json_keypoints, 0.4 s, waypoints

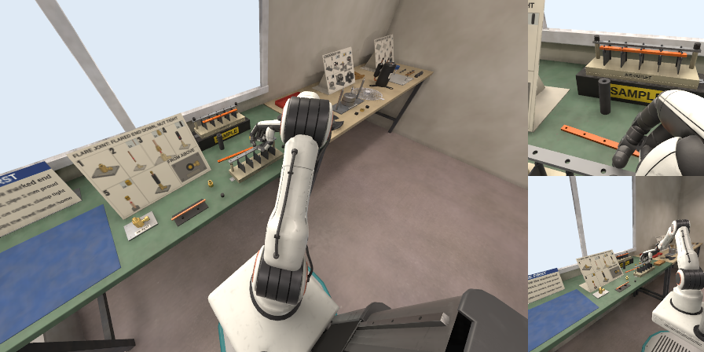R 562 -330 89, 3 56 -83, 100 -3 2, 2, tips 25 50 155, 26 83 157, 9 64 91, -15 60 81, -31 58 73. Base. Head -41 48. Camera 1 103 669, 50 -44 -75, -66 -76 0
{"arm": {"points": [557.9, -397.2, 188.0, 550.9, -329.6, 88.4, 573.1, -330.2, 88.9], "thumb": [25.1, 49.9, 154.7], "index": [25.7, 83.1, 156.9], "middle": [9.2, 63.6, 90.8], "ring": [-14.6, 60.5, 80.9], "little": [-31.4, 58.3, 73.4]}, "base": [0.0, 0.0, 0.000], "head": [-0.714, 0.839]}

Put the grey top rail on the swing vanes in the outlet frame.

{"arm": {"points": [558.4, -396.7, 175.8, 552.5, -329.2, 76.3, 572.7, -329.8, 76.7], "thumb": [26.1, 52.8, 153.7], "index": [26.4, 79.1, 154.9], "middle": [9.2, 63.6, 90.2], "ring": [-14.7, 60.7, 80.4], "little": [-31.1, 58.6, 72.9]}, "base": [-0.1, 0.0, 0.000], "head": [-0.713, 0.839]}
